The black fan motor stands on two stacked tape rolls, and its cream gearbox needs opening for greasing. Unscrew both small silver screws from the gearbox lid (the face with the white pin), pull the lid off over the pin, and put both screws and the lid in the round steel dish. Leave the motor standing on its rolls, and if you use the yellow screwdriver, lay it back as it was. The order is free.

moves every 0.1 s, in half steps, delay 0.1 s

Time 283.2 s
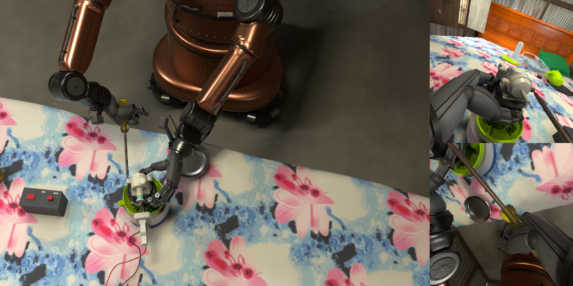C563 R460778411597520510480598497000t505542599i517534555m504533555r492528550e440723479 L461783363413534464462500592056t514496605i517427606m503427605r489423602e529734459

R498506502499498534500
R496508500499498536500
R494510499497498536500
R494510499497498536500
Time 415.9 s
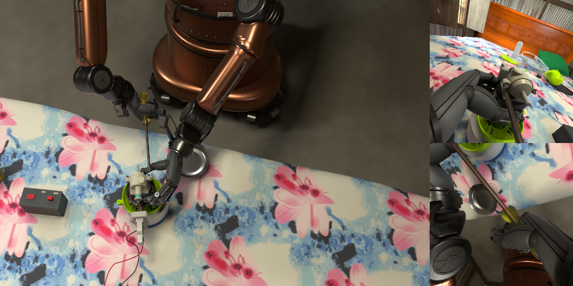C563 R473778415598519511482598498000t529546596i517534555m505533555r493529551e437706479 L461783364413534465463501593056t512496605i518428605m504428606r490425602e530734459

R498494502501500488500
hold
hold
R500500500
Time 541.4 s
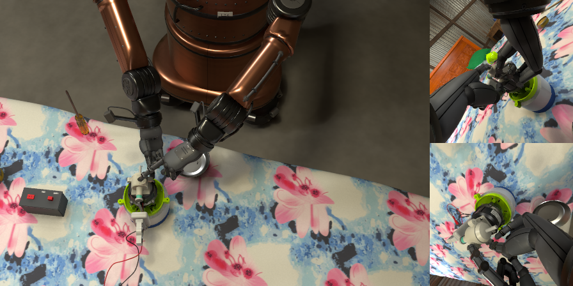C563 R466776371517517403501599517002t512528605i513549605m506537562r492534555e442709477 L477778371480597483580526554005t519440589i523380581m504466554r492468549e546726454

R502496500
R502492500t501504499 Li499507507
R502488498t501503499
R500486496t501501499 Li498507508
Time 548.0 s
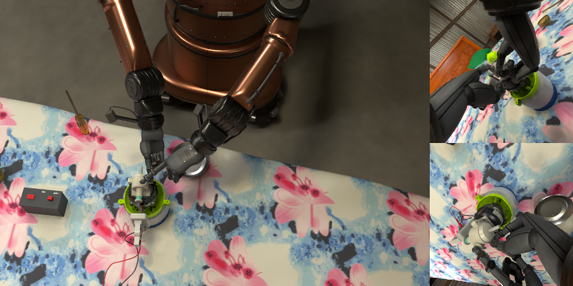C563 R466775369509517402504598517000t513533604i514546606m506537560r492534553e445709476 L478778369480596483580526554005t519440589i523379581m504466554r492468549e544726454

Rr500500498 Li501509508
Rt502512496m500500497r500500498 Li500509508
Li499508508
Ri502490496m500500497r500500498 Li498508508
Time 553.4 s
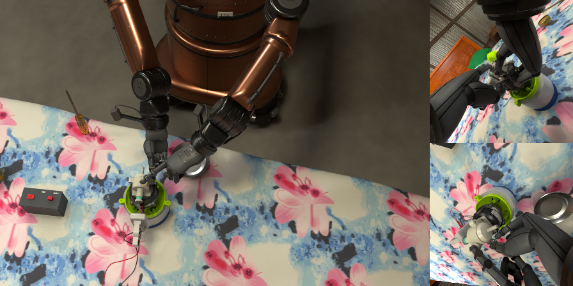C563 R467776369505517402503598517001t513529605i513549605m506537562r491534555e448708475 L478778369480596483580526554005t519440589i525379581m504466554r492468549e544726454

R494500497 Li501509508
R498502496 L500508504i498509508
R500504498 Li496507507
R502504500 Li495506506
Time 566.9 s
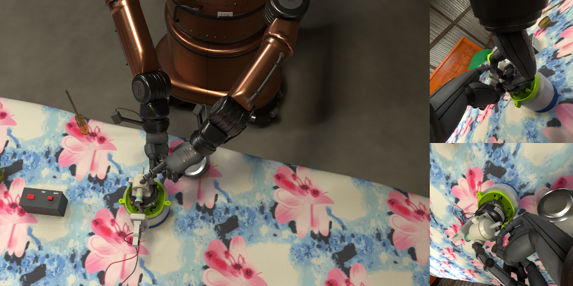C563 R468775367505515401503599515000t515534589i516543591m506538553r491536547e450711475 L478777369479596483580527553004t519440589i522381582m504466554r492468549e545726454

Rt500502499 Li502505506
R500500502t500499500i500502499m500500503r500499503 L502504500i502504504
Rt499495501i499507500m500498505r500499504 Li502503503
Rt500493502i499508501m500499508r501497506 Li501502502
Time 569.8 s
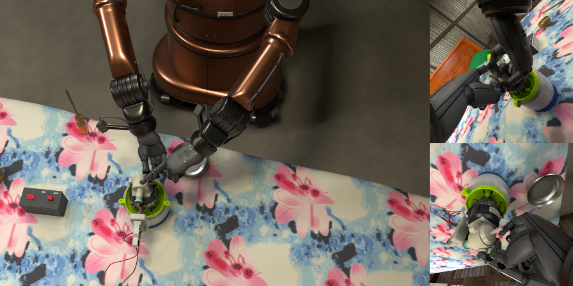C563 R467775366512519402536591522004t514527590i515552592m506536562r491534556e444721477 L478778369479596482580528553005t519440589i522379582m504466554r492468549e545726455

hold
Li500505505
Rt500503501i500495500 Li499505504
R500500500t500504500 Li498504503
R502500500i500495500
Rt501503500i501495500 Li498503504
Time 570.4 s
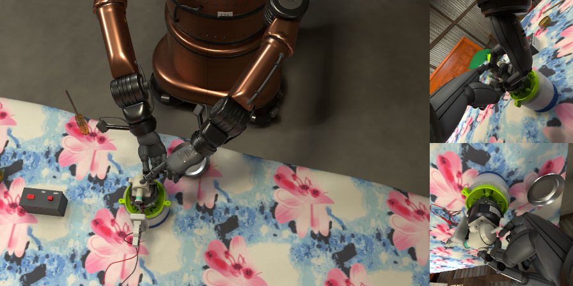C563 R467775366512518402536591521001t514529591i515549592m506536562r491534556e444721477 L478778369479596482580528554005t519440589i523380581m504466554r492468549e544726455

Rt500503500i500499500
Rt500503500i500501500 Li499505506
Rt500503500 Li500505506
Rt500500499i500497499 Li501505506
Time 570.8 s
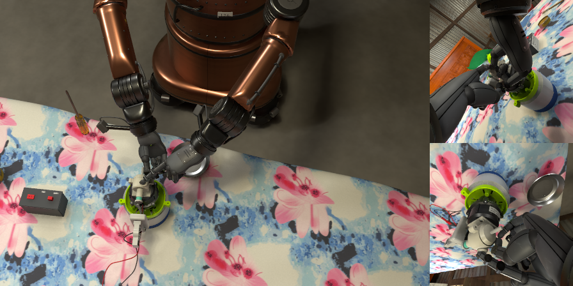C563 R468775366512519402536591522000t514532591i515547592m506536562r491534556e444721477 L478778369479596483580527553005t519440589i522379581m504466554r492468549e544726455

Rt501502498i501494497m500500498r500500498 Li502506506
Rm500500497 Li502506506
Rr500500497 Li502506507
R500498500500500504500t500504498i501494498m500500497
R502498500499500514500i501494497m500500497r500500498
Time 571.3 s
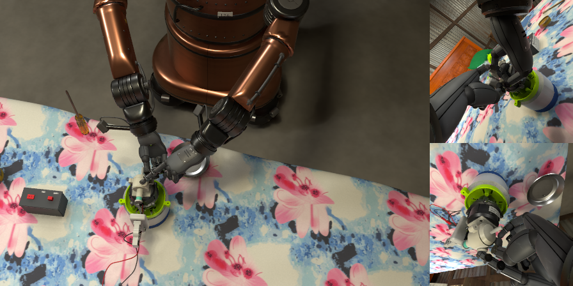C563 R468776366512519402535591522000t515532590i516546592m506536559r491534553e444721477 L478778369479596482580528554005t519440589i523379581m504466554r492468549e544726455

R502498500500498524500r500500498 Li500503503
R502498500501498528500m500500497r500500498 Li500498497
R502498498502500528500t501505498r500500498 Li499495493
R504498498502500526500m500500497r500501498 Li499495493
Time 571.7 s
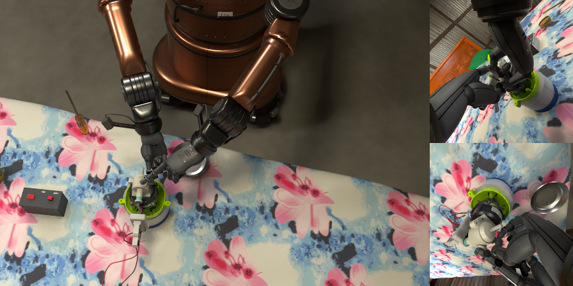C563 R468776366509521403518596522000t515532590i516546592m506536556r491534551e447717476 L478778369478596482580528554005t519440589i523379581m504466554r492468549e545726455

R502498500500500522500 Li499495493
Rt500503499i501496498m500501498r500501498 Li500496493
Rt500501499i501497498m500501500 Li501497495
Rm500501502r500501500 Li501502503
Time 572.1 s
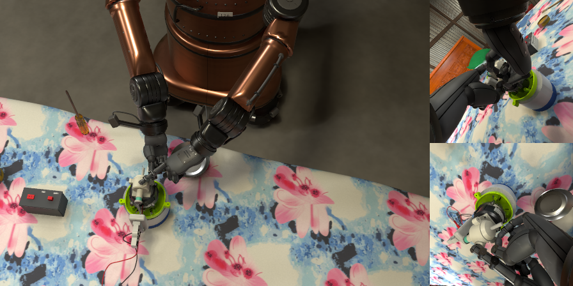C563 R468776366506522403506597522000t515532590i516546592m506537553r491535549e451714475 L478779369479596483580527554008t519440589i522374574m504466554r492468549e544726455

Rr500500501 Li501503504
Rm500500502r500500502 Li500504505
hold
R500498502m500500501 Li501499498
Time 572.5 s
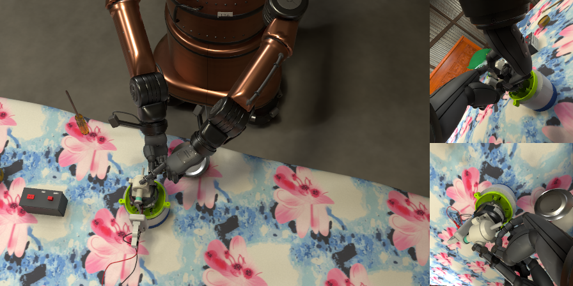C563 R468776366506522403506597522000t515532590i516546592m506537556r491535550e451714475 L478778369479596483580527554006t519440589i522377579m504466554r492468549e544726455

Li501495493
Li502495493
Li501496493
Li500501501
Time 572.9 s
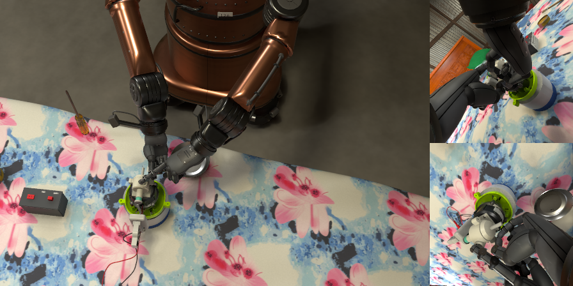C563 R468776366506522403506597522000t515532590i516546592m506537556r491535550e451714475 L478779369479596483580527554008t519440589i524374574m504466554r492468549e544726455

Li499505507
Rt500502499i501496498 Li499506508
Rm500500499r500500499
Li499505506
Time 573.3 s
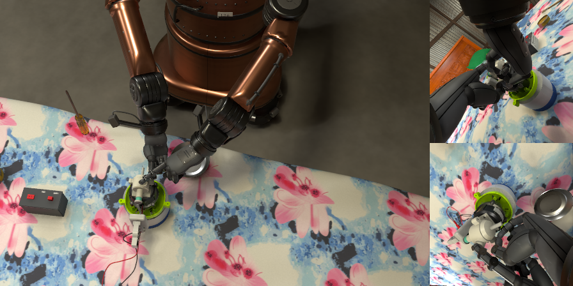C563 R468776366506522403506597522000t515532590i516546592m506537556r491535550e451714475 L478778369479596483580527554006t519440589i523377578m504466554r492468549e544726455

Ri500495497 Li498507508
Li498507509
hold
R500498502500500502500 Li498508509
R500498502501500510500 Li499507507
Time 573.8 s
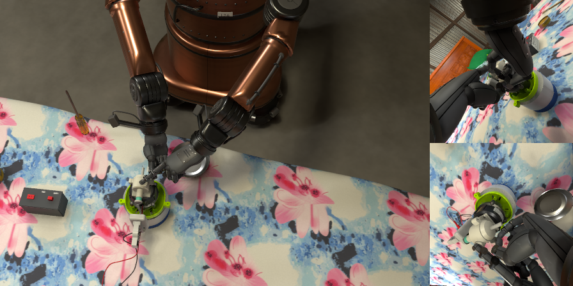C563 R468776366506522403506597522000t514532590i515546592m506537555r491535549e451714475 L478778369479596483580527553005t519440589i522379581m504466554r492468549e544726455

R500498500502500520500 Li500502502
R500498500502502526500 Li500498497
R500498500500502526500 Li501498497
R500498500500500526500 Li500499498
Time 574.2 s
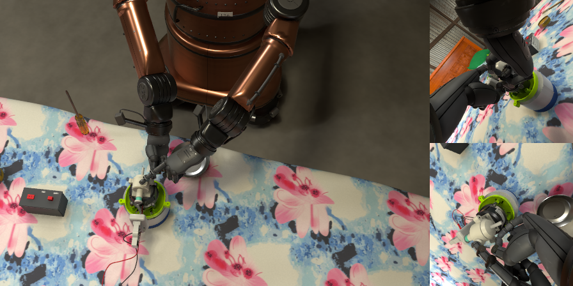C563 R468776366502523403491597523000t515532590i515546592m506537555r491535549e455713474 L478778369479596483580527553006t519440589i523378579m504466554r492468549e544726455

R502498502500500524500 Li500502501
R502498502501500516500 Li499505505
Rt500501500 Li499507508
R500498500 Li499507509
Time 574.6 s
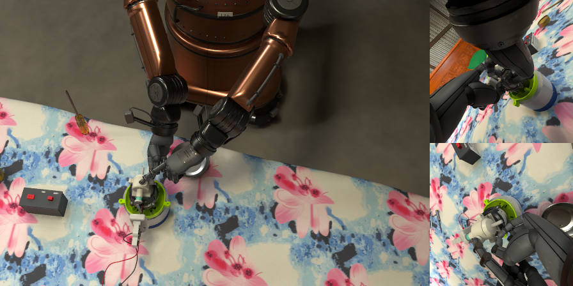C563 R468776366499524403477595523000t515533590i515546592m506537555r491535549e460713474 L478778369479596483580527554006t519440589i523378578m504466554r492468549e544726455

Li499505507
hold
Li499506507
hold
R500498502 Li499507508
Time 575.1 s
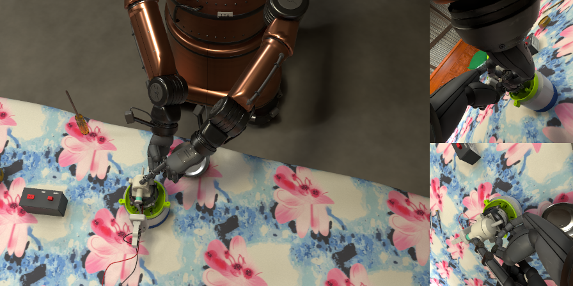C563 R468776366499524403477595523000t515533590i515546592m506537555r491535549e460714474 L478778369479596483580527553005t519440589i522379581m504466554r492468549e544726455

Li499508507
R500498502 Li499504504
Li500500499
Rt500503498 Li500502501
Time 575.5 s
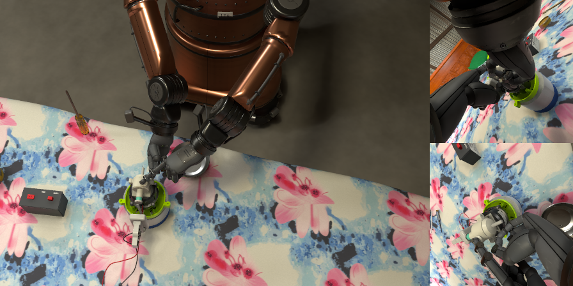C563 R468775366499524403477595523000t515533590i516543590m506537555r491535549e460713474 L478778369479596482580528553005t519440589i522380581m504466554r492468549e544726455

Rt500504498i500497499m500500499r500500499
Rm500500498r500501498 L500498500500500500500i500504504
Li500505506
Rt501504499i501497499 Li500505506
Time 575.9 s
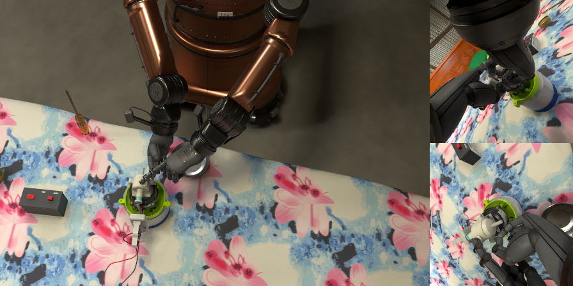C563 R468776366499524403477595523000t514534589i516543590m506537554r491536548e460713474 L478778369479596482580528553005t519440589i523379580m504466554r492468549e544726455

Li500505506
Rt501504498m500501499 Li499505506
Ri500496498 Li499505506
Rt500501499i499500499m500500502r500499502
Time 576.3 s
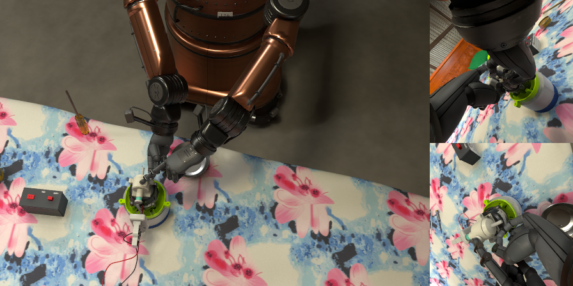C563 R468776366499524403477595523000t515534590i517543591m506538553r491536547e460713474 L478778369478596482580528553005t519440589i523380582m504466554r492468549e544726455

Rt500496500i499506500m499498506r500498505 Li499504505
Rt500493501i499509501m499499505r500499506 Li499503503
Ri499508501
Rm500500502r500499504 Li500498497
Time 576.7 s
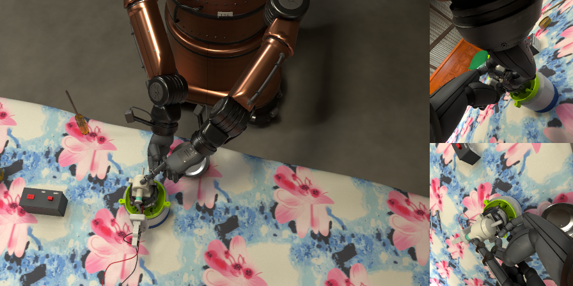C563 R468776366499524403477595523000t515530590i515549591m505537558r491535552e460713474 L478777369478596482580528553004t519440589i522380583m504466554r492468549e545726455

Rt500497500m500500502 Li500495493
hold
R500498500500500498500t500497500m500500502 Li501495493
R500496500497500488500t500497501m500500502 Li501496494
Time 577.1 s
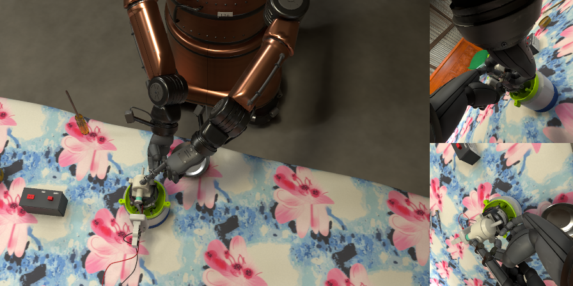C563 R468776366499524403477595523003t515528590i515552592m505537560r491534555e460713474 L478778369478596482580528553006t519440589i522378579m504466554r492468549e545726455

R500496502492498481500 Li501499499
R500498502492498479500m500500502 Li500502503
R500498502492500477500 Li500503504
R500498502492500477500t500498501 Li500503504
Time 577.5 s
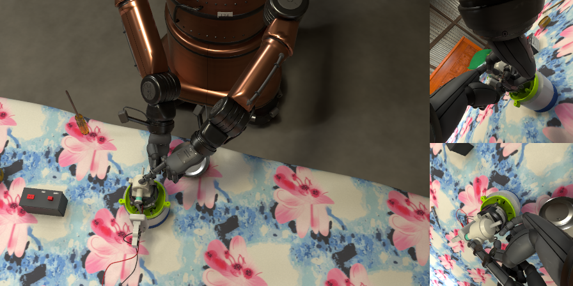C563 R468776366503519402491598519005t515527590i515552592m505536562r491534555e455711474 L478778369479596483580527553007t519440589i523376577m504466554r492468549e544726455

R498498502494498478500 Li500503503
hold
Li500503503
R502500502500500498500t500501500 Li500504504
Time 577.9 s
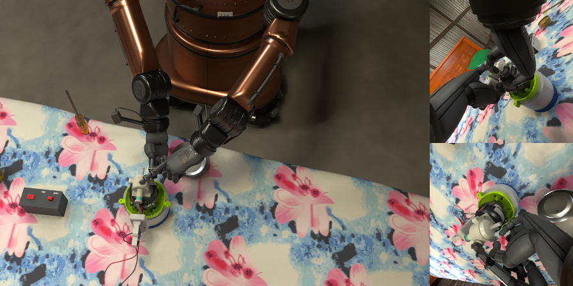C563 R468775367505515401503599515006t515525591i515552592m505536562r491534555e449711475 L478778369479596483580527554005t519440589i522378580m504466554r492468549e544726455

Li500505505
Li500505506
Rt500501499 Li501505506
Li501505506
Li501505506
hold
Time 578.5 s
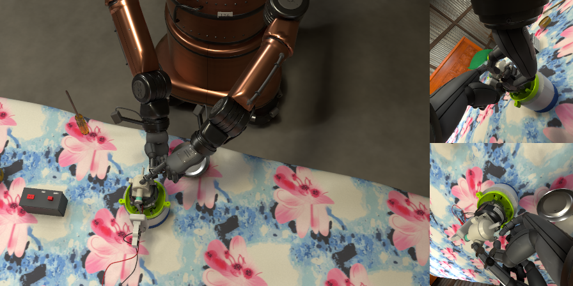C563 R468775367505515401504599515005t515527590i515552592m505536562r491534555e449711475 L478778369478596482580528553005t519440589i523380582m504466554r492468549e544726455

R502502498 Li500504504
Li500503503
R500500500 Li500500499
Li499500499
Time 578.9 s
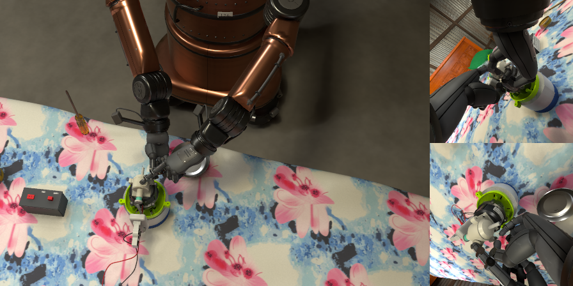C563 R468776367505515401504599515005t515527590i515552592m505536562r491534555e450711475 L478778369478596482580528553005t519440589i523380582m504466554r492468549e545726455

Ri500499500 Li499500498
R498498500502500496500t500502499i500497499 L500502502i499501500
R498498498505500490500t501510496i502490495m500500498r500500498 Li499502502
R498498498507500485500t501504499i501496498m500500499r501500500 L500502500i500504505
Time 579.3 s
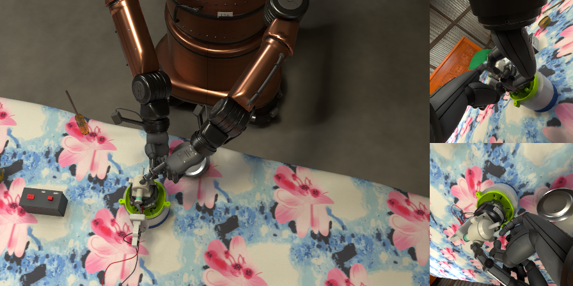C563 R468776367506516401505599516004t515527590i515552592m505536562r491534555e449711475 L478778369479596483580527553005t519440589i522379579m504466554r492468549e544726455

R498500498509498483500t501511495i502489495m500500498r500501498 Li501505507
R498500496507498487500t500500501i500499501m500500501r500500501
R498502496t501506497i501494498m500500499r500500498 Li502505507
Rt499495502i499505503m500500502r500500502
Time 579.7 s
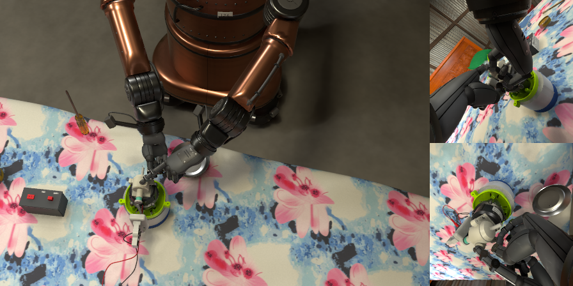C563 R468776366508521403515596522000t515534588i516544588m505536561r492534554e448716476 L478778369478596482580528553005t519440589i522379581m504466554r492468549e544726455

Rr500500501 Li501506507
Li501506506
Rt499497502i499503501 Li501501500
R500500498 Li501495493
